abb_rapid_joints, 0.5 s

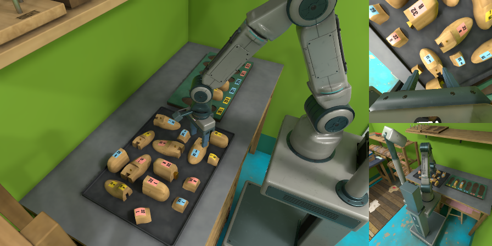R joints -28 22 -7 125 5 32 -41, 431 146 104, 0 0 -100, 85 -53 0, 61. Torso joints 515. Base. Camera 202 727 802, 31 -63 -71, -90 -44 0
MoveAbsJ [-27.9,22.3,-7.3,125.5,4.8,32.3,-40.6], vmax, fine, tool0;
g_MoveTo 60.6;
Set_torso [514.7];
Set_base [0.0,0.0,0.0];

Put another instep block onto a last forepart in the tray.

MoveAbsJ [-40.2,28.2,-0.8,115.3,0.6,36.3,-37.8], vmax, fine, tool0;
Set_base [0.2,0.0,0.0];
